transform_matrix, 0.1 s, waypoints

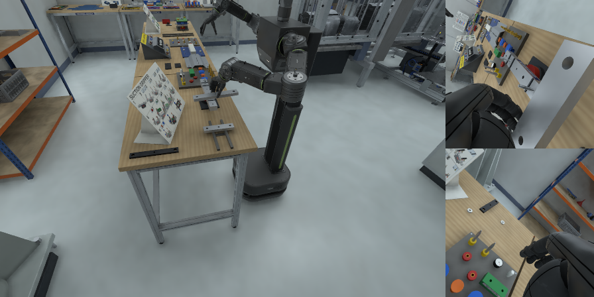R 361 -441 1209, 0 0 -100, 100 0 0, 81, tips 13 -10 103, 18 89 104, 3 89 105, -11 90 102, -24 88 86. L 440 156 1067, 33 1 -94, 3 100 3, 34, tips 14 -16 105, 18 -63 105, 4 -63 105, -10 -59 102, -23 -58 92. Base. Camera 663 1138 1595, -19 -71 -67, -97 24 2
right matrix: -0.001 1.000 -0.002 0.361 1.000 0.001 0.001 -0.441 0.001 -0.002 -1.000 1.209; gripper: 0.081; thumb: 0.013 -0.010 0.103; index: 0.018 0.089 0.104; middle: 0.003 0.089 0.105; ring: -0.011 0.090 0.102; little: -0.024 0.088 0.086
left matrix: -0.944 0.032 0.329 0.440 0.039 0.999 0.014 0.156 -0.328 0.026 -0.944 1.067; gripper: 0.034; thumb: 0.014 -0.016 0.105; index: 0.018 -0.063 0.105; middle: 0.004 -0.063 0.105; ring: -0.010 -0.059 0.102; little: -0.023 -0.058 0.092
base: 0.000 0.000 0.000

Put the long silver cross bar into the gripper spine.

right matrix: -0.001 1.000 -0.001 0.361 1.000 0.001 0.001 -0.441 0.001 -0.001 -1.000 1.209
left matrix: -0.942 0.034 0.333 0.438 0.040 0.999 0.011 0.116 -0.333 0.024 -0.943 1.059; gripper: 0.020; thumb: 0.014 -0.042 0.098; index: 0.017 -0.049 0.102; middle: 0.003 -0.052 0.102; ring: -0.011 -0.057 0.101
base: -0.001 0.000 0.000
